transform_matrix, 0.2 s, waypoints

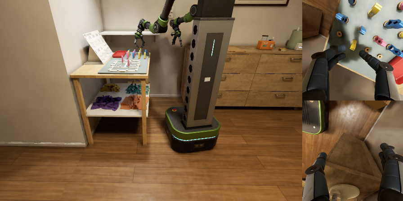R 618 1 867, 2 -6 -100, 94 35 0, 126, tips 0 -75 146, 12 74 147, -12 74 147. L 588 442 860, 2 -10 -99, -21 97 -11, 31, tips 0 25 145, 12 -23 146, -12 -24 146. Base. Camera -1268 636 1188, 87 -15 -48, -17 -99 0
right matrix: -0.348 0.937 0.021 0.618 0.935 0.349 -0.062 0.001 -0.066 -0.002 -0.998 0.867; gripper: 0.126; thumb: 0.000 -0.075 0.146; index: 0.012 0.074 0.147; middle: -0.012 0.074 0.147
left matrix: -0.977 -0.212 0.021 0.588 -0.213 0.971 -0.104 0.442 0.002 -0.106 -0.994 0.860; gripper: 0.031; thumb: 0.000 0.025 0.145; index: 0.012 -0.023 0.146; middle: -0.012 -0.024 0.146
base: 0.000 0.000 0.000

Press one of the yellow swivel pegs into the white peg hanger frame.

left matrix: -0.977 -0.211 0.023 0.588 -0.212 0.972 -0.104 0.442 -0.001 -0.107 -0.994 0.854; gripper: 0.030; thumb: 0.000 0.024 0.145; index: 0.012 -0.022 0.146; middle: -0.012 -0.023 0.146
